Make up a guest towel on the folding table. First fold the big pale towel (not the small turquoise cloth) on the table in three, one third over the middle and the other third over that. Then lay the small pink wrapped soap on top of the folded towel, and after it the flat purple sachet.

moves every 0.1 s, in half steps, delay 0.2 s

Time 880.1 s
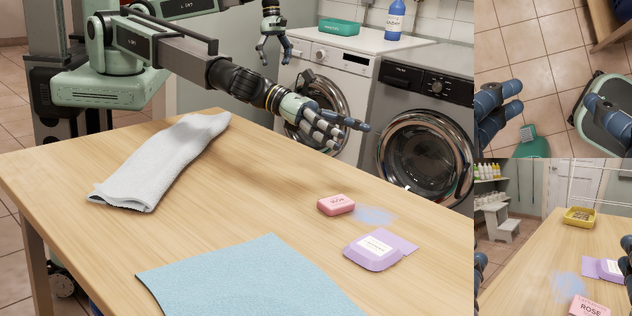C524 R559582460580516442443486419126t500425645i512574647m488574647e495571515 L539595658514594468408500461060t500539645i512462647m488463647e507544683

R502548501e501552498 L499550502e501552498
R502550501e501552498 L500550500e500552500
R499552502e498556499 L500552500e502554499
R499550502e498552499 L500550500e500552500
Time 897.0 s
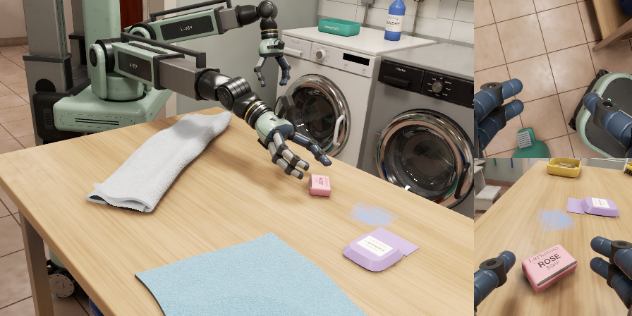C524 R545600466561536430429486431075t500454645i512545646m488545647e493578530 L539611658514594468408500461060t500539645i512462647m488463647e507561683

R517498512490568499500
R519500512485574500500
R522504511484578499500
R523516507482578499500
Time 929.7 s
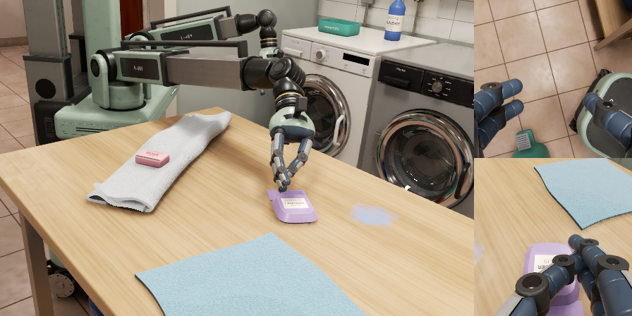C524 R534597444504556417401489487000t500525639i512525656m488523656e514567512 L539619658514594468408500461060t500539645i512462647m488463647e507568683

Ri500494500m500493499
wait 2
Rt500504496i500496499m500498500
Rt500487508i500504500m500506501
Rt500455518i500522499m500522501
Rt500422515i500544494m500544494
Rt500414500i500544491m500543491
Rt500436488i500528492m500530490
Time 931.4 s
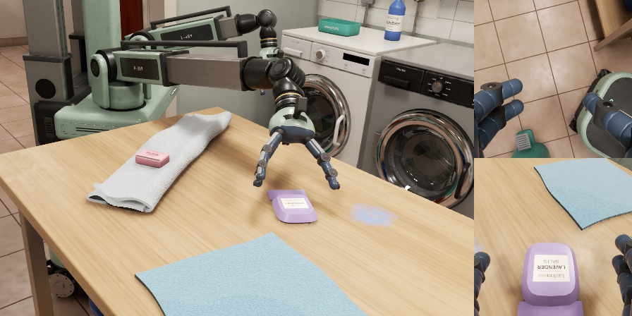C524 R534597443504556417401489487116t500432646i512565647m488564648e514568512 L539619658514594468408500461060t500539645i512462647m488463647e507568683

R500522494t500506500i500496500m500492500
R500524494t500507500i500495500m500496500
R500524494t500503500i500499500m500501500
R500522494t500500501i500495500m500496500
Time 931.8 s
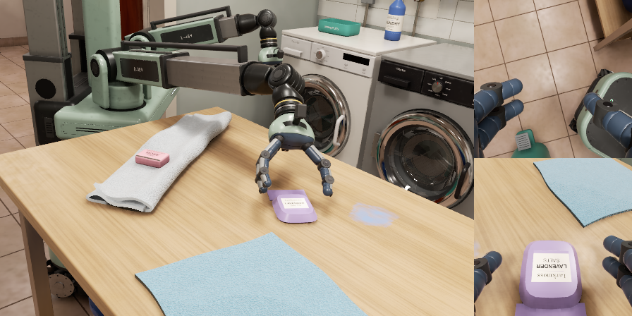C524 R534601442504556417401489487098t500441646i512557647m488556647e514571511 L539619658514594468408500461060t500539645i512462647m488463647e507568683

R500522494t500501499i500498500m500497500
R500520494t500500499i500499500m500500499
R502518494t500508499i500494500m500496500
R501512496t500501500i500499500m500499500
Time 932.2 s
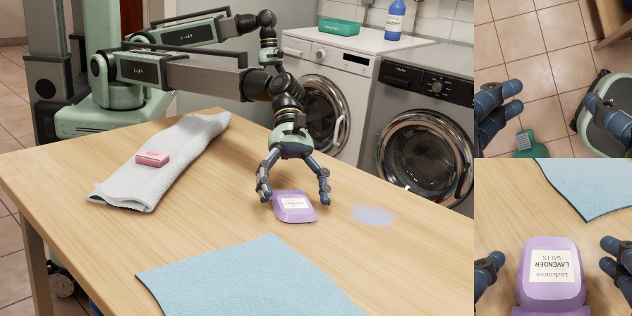C524 R534605441504556417401489487093t500444646i512553647m488554647e514574510 L539619658514594468408500461060t500539645i512462647m488463647e507568683

Ri500501500
Rt500498500m500501500
hold
hold
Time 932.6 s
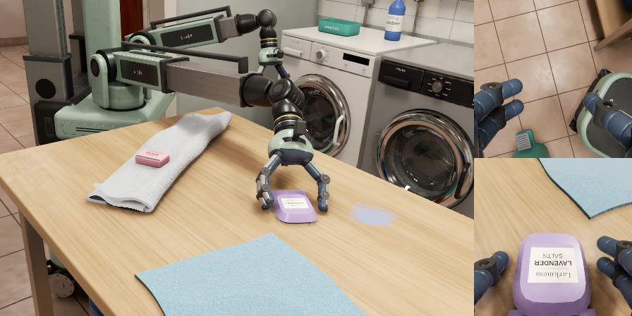C524 R534607440504556417401489487090t500446646i512553647m488553647e514576509 L539619658514594468408500461060t500539645i512462647m488463647e507568683

hold
Rt500509500i500492500m500492500
Rt500513500i500488500m500488500
Ri500488500m500488500
Ri500488500m500488500
Rt500503500i500488500m500488500
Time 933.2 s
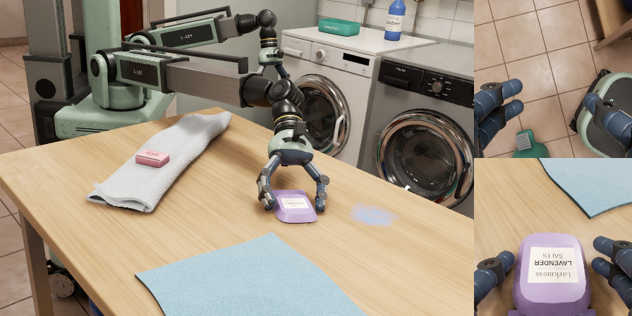C524 R534607440504556417401489487070t500456646i512543647m488543647e515576509 L539619658514594468408500461060t500539645i512462647m488463647e507568683

Rt500491500i500488500m500501500
R499500502t500500499i500498499m500497499
R500502500t500511499i500495499m500492499
R500502500t500524497i500487497m500480497
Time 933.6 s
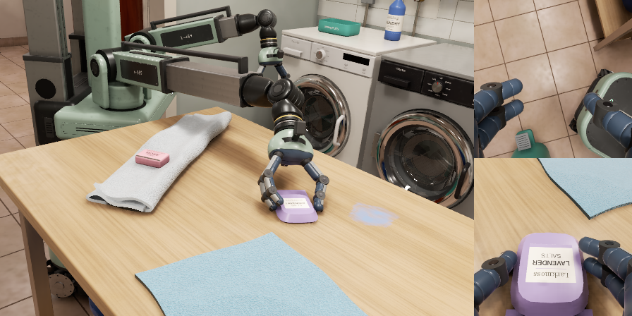C524 R534607440504556417401489487066t500453646i512531647m488539647e514576509 L539619658514594468408500461060t500539645i512462647m488463647e507568683

Rt500522497i500486497m500480497
R499502502t500522496i500486497m500475496
Rt500521496i500491498m500472495
Ri500493499m500471494
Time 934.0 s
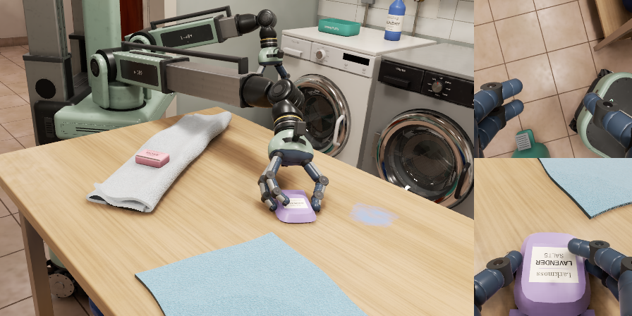C524 R534607440504555417401489487050t500462645i512519644m488539647e515576509 L539619658514594468408500461060t500539645i512462647m488463647e507568683

R500502500t500520495m500470493
Rt500520495i500497499m500470493
R500502500
hold
hold
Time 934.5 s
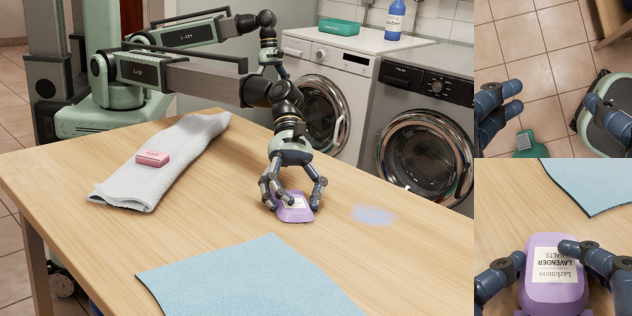C524 R534608440504555417402488487042t500466645i512512642m488537647e515576510 L539619658514594468408500461060t500539645i512462647m488463647e507568683

R496490505t500519496i500498500m500470493
R491478510500502500500
R480448523500506500500
R465426538500510500500t500518496i500498500m500472493
R449422556502516501500i500499501m500483497
R434428572500520500500t500490504i500518505m500515505
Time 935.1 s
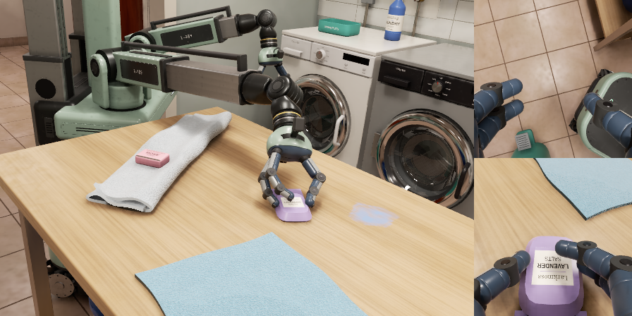C524 R532603442503555417401488489019t500478643i512510642m488518644e513571512 L539619658514594468408500461060t500539645i512462647m488463647e507568683

R425448582500522500500m500519505
R442468566500516500500
hold
R486492517t500498500i500503500
